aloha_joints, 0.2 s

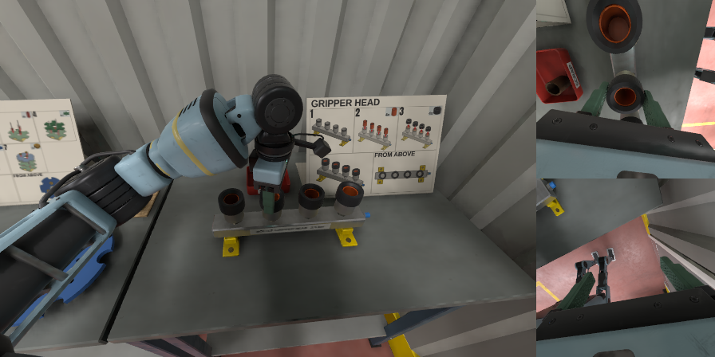R joints 34 115 24 117 -53 103 -145, 331 -397 310, 0 0 -100, 0 -100 0, 110. L joints 107 13 -63 93 80 -115 -23, 495 35 139, 0 1 -100, -99 14 0, 56. Torso joints 393. Base. Head 7 41. Camera 203 10 454, 74 9 -66, 12 -99 0
[1.872, 0.222, -1.108, 1.617, 1.390, -1.999, -0.396, 0.51, 0.600, 2.012, 0.424, 2.034, -0.918, 1.806, -2.527, 1.00, 0.393, 0.000, 0.000, 0.000, 0.120, 0.722]

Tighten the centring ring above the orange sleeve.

[1.872, 0.221, -1.107, 1.613, 1.390, -2.002, -0.380, 0.44, 0.600, 2.012, 0.425, 2.034, -0.918, 1.805, -2.527, 1.00, 0.393, 0.000, 0.000, 0.001, 0.118, 0.724]
